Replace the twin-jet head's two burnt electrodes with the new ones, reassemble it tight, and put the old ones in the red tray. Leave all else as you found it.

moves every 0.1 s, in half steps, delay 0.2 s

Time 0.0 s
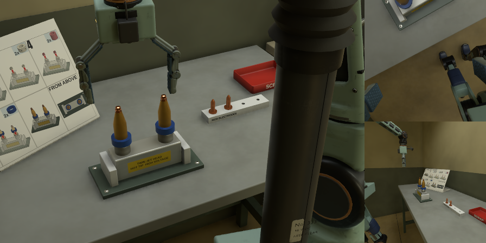C534 R474617445500600501598500521138e539525391

hold
B505498500
B515494500
B525490500
B527490500
B516494500
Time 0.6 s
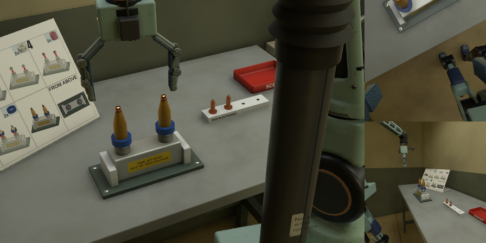C534 R475617451500600501598500521138e540525397

hold
hold
hold
hold
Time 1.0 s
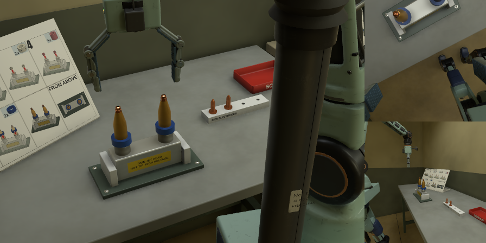C534 R476617456500600501598500521138e540525401

hold
hold
R491502516500540500460
R483504531500580498460
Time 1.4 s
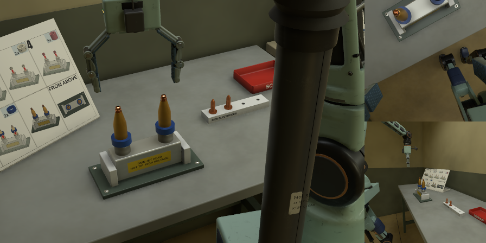C534 R476617456500600501598500521138e540525401

R478512539500598498460
R478518539500604500460
R478520539500606500460
R478522539500608500461
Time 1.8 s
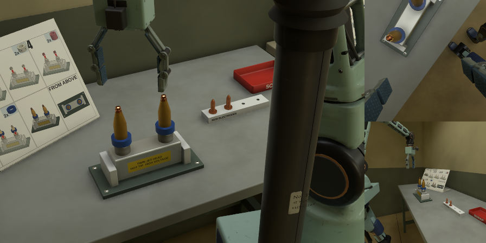C534 R472619463501600500589500455099e534527407

R478524539502606500500
R480524537502606500500
R481526535502606500500
R481528535502606500500
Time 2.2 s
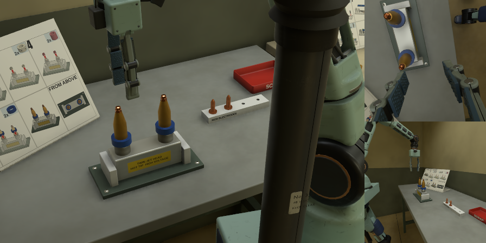C534 R467624472501600500528499404060e525531412

R481530535502606500500
R483530531502602500500
R487526521500578500500
R494518512500550500500
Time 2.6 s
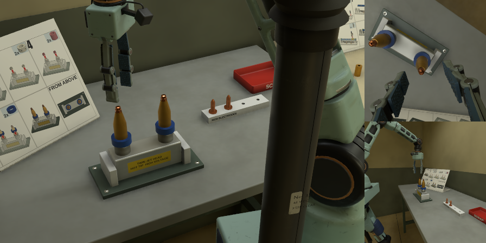C534 R463631479500600500451500413060e517535416

R498516508502540500500e471510485
R498516506502538500500e444518462
R496512504502530500500e442522458
Re467514477
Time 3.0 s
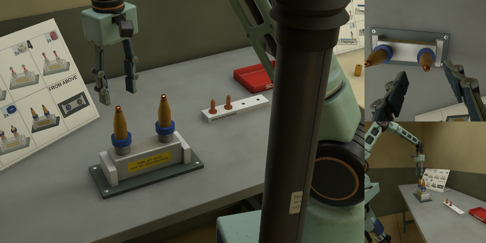C534 R462635481500600499424500435060e509539413

hold
R502500500500500500500
hold
R498508500
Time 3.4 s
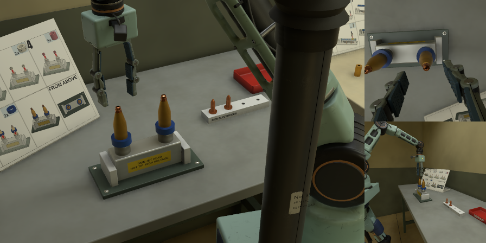C534 R462635482500600500420500440060e505540410

R498524500
R498546500e474518497
R498564500e466524497
R498576500
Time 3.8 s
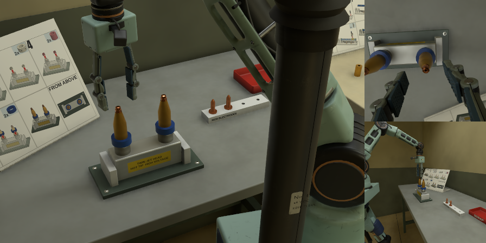C534 R461641482500600500420500440060e502542410

R502580500
R502572500
R500556500
R500534500
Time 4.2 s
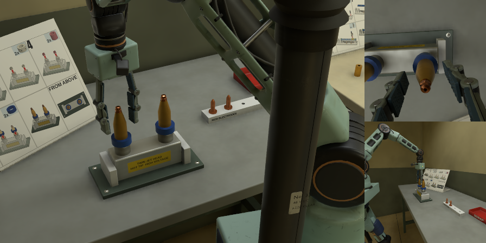C534 R461657482500600499420500440060e496548412

R500512498
hold
hold
R500500500500500500476
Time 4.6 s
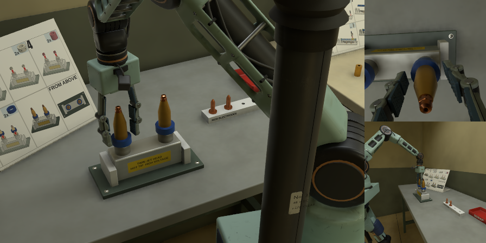C534 R461662482500600500420500440060e495549413

hold
hold
hold
hold
hold
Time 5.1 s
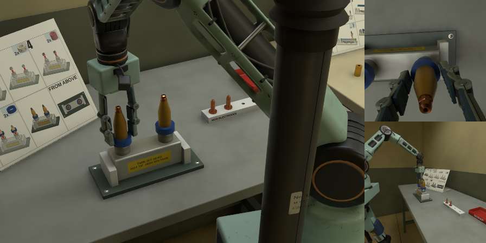C534 R461662482500600500420500440045e495549413

hold
hold
R500500500500452500500
R500500500500404500500
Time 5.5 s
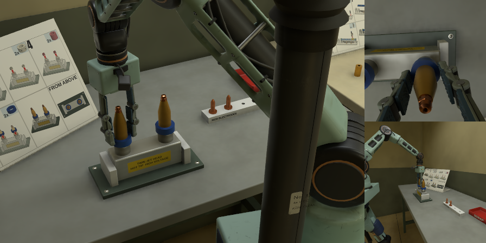C534 R461662482500600500420500440045e495549413

R500500500500384500500
R500500500500384502500
R500500500498384502500
R500500500498386502500
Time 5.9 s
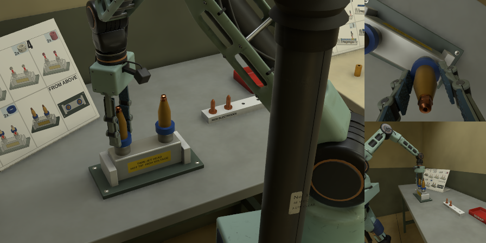C534 R461662482500600500487500401045e500547418

R500500500498386502500
R500500500498382502500
R500500500498384502500
R500500500498386500500
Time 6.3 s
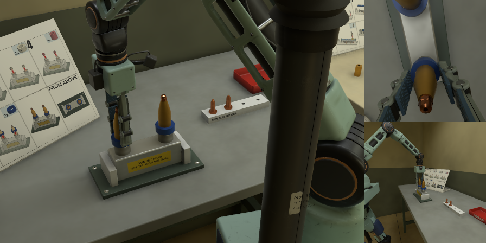C534 R461661482500600501568500427045e506545423

R500502500498386500500
R500502500498386502500
R500502500498386502500
R500502500500386502500
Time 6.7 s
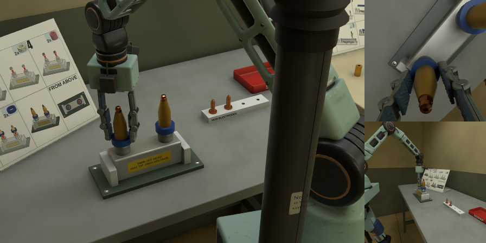C534 R461661482500600500600500505045e511544428

R500502500500386502500
R500502500498384502500
R500502500498382502500
R500502500498384502500
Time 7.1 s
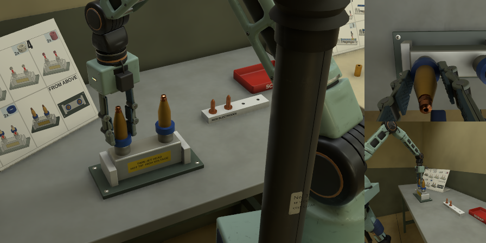C534 R461661482501600501561499579045e515544433

R500502500498384502500
R500502500498386502500
R500502500496384502500
R500502500496384502500e519508523
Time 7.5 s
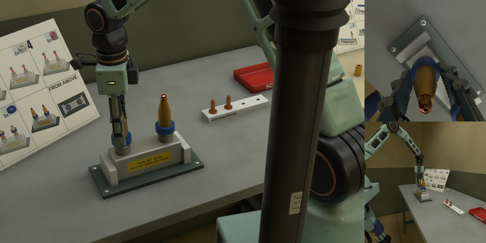C534 R461661482500600501478499598045e520545438

R498502498498384502500
R498502498498384500500
R498500498498384500500
R498500498498384502500
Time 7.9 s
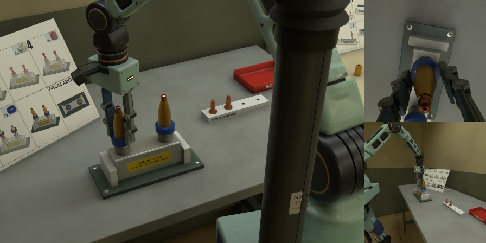C534 R461661482500600501411500546045e525546442

R500500498498384502500
R498500498498386502500
R498500498498384502500
R500500498498392502514
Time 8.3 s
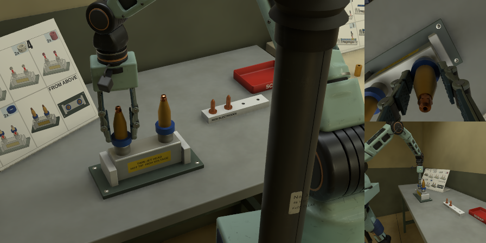C534 R461661482500600501408500462045e530549449

R500500498498434502511
R500500500498476502500
hold
hold
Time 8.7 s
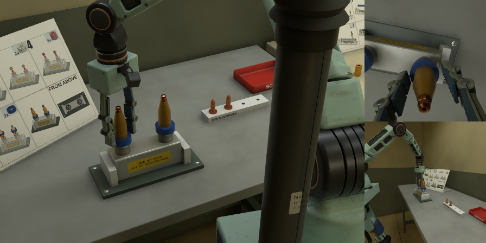C534 R461661482500600500439500420056e533552452

R500500500
hold
hold
R500502500500550498500
R500502500500598498500
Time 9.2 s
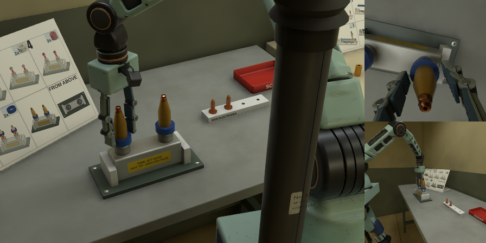C534 R461661482500600500439500421056e533552453

R498500498500614498500
R500500500500614498500
R500500502502614498500
R500500500500614498500
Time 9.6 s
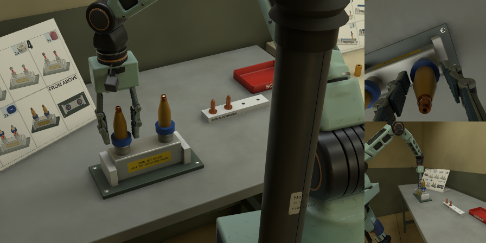C534 R461662482500600500401500488056e528549447

R500500498500614500500
R500500500500616498500
R500500500500616498500
R500500500500614498500
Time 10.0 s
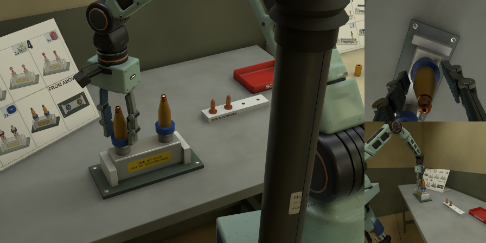C534 R461662482500600500428500569056e524546441

R500500500500616498500
R500500500500616498500
R500500500500614498500
R502500500500614498500
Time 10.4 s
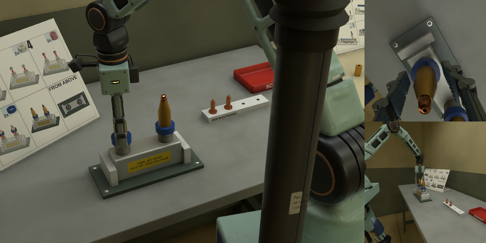C534 R461662482500600500506500600056e519545436

R500500500500616498500
R500500500500616498500
R500500500502614498500
R500500500502616498500
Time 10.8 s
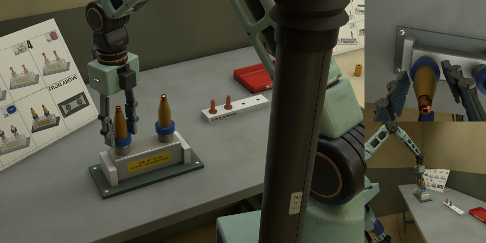C534 R461662482500600500580500560056e514544431

R500500500500614500500
R500500500500616500500
R500500500500616498500
R500502500500616498500
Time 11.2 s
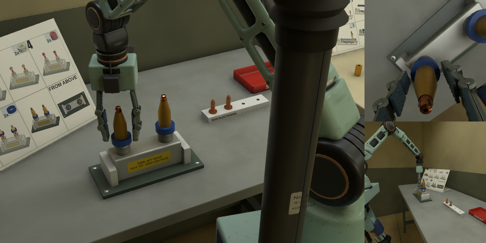C534 R461661482500600500597500477056e509544426

R500502500500616498500
R500500500500614498500
R500500500502614498500
R500500500502616498500
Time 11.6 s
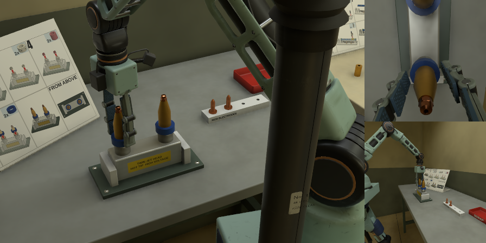C534 R461662482500600499545499411056e504545422

R500500500500614500500
R500500502500616500500
R502500500500618498500
R500500500502610498480
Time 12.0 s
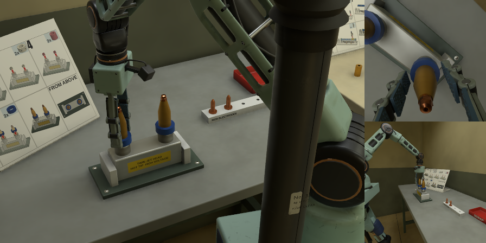C534 R461662482500600499461499408056e499547417

R500500500502568498500
R500500500
R500500502500502500500
hold
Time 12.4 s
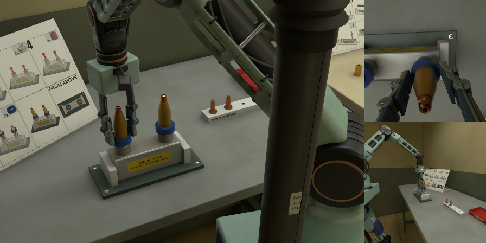C534 R461662482500600500420500440046e495549414

R500500502500500500500
R500500502500492500500
R500500500500452500500
R500500500500408502500
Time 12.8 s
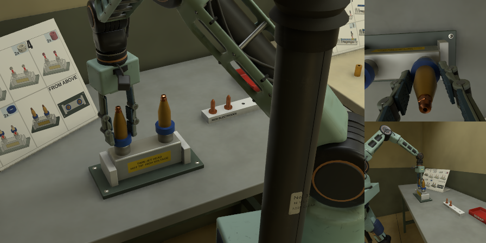C534 R461662482500600500422500438046e495549414

R500500500498388502500
R500500500498386500500
R500500500498382502500
R500502500498384502500
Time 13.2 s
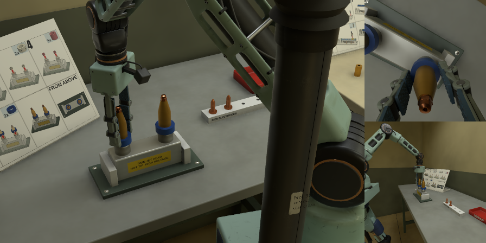C534 R461661482501600501487501401046e500546418

R500502500498384502500
R500502500498386502500
R500502500498384500500
R500502500498384500500
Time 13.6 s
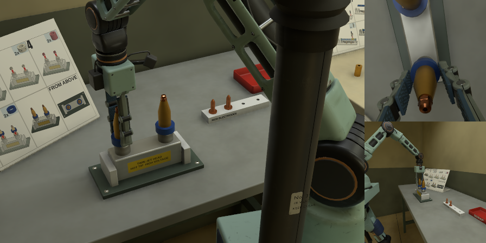C534 R461661482500600501567501426046e506544423

R500502500496386500500e517500523
R500502500496384500500
R500502500498382500500
R500502500500382500500
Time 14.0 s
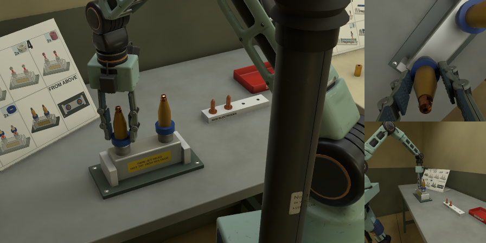C534 R461661482500600500600500504046e511544428

R500502500500384500500
R500502500498386502500
R500502500498384502500
R500502500498384502500
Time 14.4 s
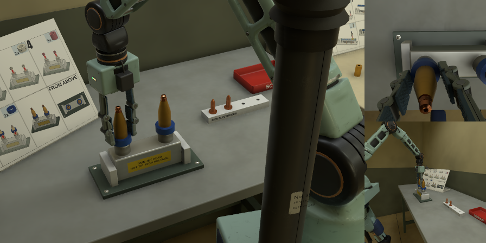C534 R461661482500600501561500579046e515544433

R500502500498384502500
R500502500498382502500
R500502500498384502500
R500502500498386502500
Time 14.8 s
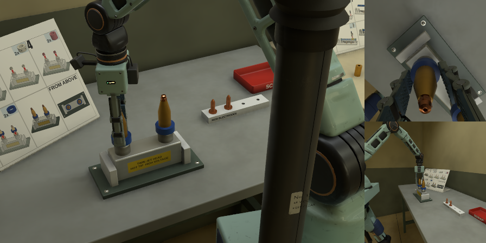C534 R461661482500600501478499598046e520545438

R500502500498384502500
R500502500498386502500
R500502500498384502500
R500502500498384500500
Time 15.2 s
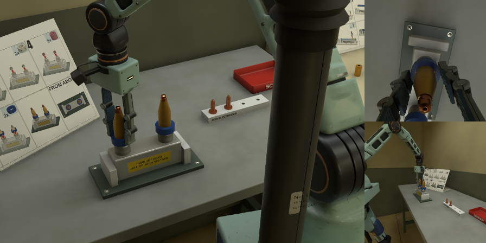C534 R461661482500600501411500546046e526547443

R500500500500384502500
R500500500500386502500e519514523
R500500500500386502500
R498500500498392502515
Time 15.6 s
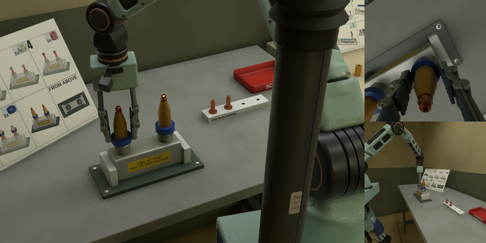C534 R461661482500600500408501461046e530550449

R498500500498430502510
hold
hold
R502502500500500500500
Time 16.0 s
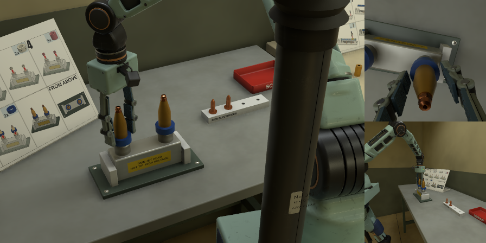C534 R461661482500600500439500421056e533552453

hold
R500500500
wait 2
R500500500500548500500
R500500500500598500500
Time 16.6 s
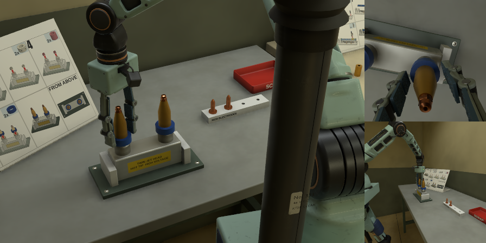C534 R461662482500600500439500421056e533552453

R498500498500614498500
R500500500500614498500
R500500502500618498500
R502500500500614498500
